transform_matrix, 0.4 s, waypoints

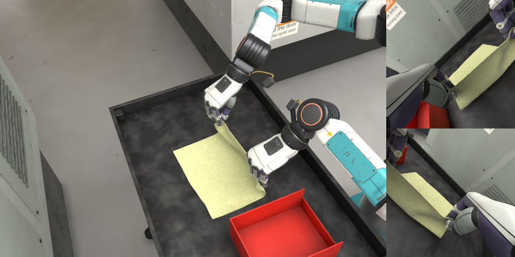R 575 -225 924, 8 1 -100, 98 17 8, 0, tips 15 44 122, 21 52 120, 3 49 124, -13 48 120, -28 50 106. L 562 -18 924, 8 -1 -100, -99 9 -9, 0, tips 16 -43 122, 22 -57 122, 4 -47 123, -12 -47 120, -28 -50 106. Camera 853 438 1698, -19 -64 -74, -93 36 -8
right matrix: -0.173 0.982 0.079 0.575 0.985 0.173 0.011 -0.225 -0.003 0.080 -0.997 0.924; gripper: 0.000; thumb: 0.015 0.044 0.122; index: 0.021 0.052 0.120; middle: 0.003 0.049 0.124; ring: -0.013 0.048 0.120; little: -0.028 0.050 0.106
left matrix: -0.094 -0.992 0.084 0.562 -0.996 0.094 -0.013 -0.018 0.005 -0.085 -0.996 0.924; gripper: 0.000; thumb: 0.016 -0.043 0.122; index: 0.022 -0.057 0.122; middle: 0.004 -0.047 0.123; ring: -0.012 -0.047 0.120; little: -0.028 -0.050 0.106

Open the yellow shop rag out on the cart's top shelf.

right matrix: -0.170 0.980 0.102 0.644 0.985 0.169 0.013 -0.224 -0.005 0.103 -0.995 0.915; thumb: 0.019 0.065 0.111; index: 0.020 0.042 0.117; middle: 0.004 0.042 0.120; ring: -0.013 0.047 0.120; little: -0.028 0.050 0.107
left matrix: -0.090 -0.991 0.103 0.631 -0.996 0.089 -0.018 -0.016 0.008 -0.105 -0.994 0.916; thumb: 0.018 -0.064 0.112; index: 0.020 -0.044 0.117; middle: 0.005 -0.041 0.120; ring: -0.013 -0.048 0.120
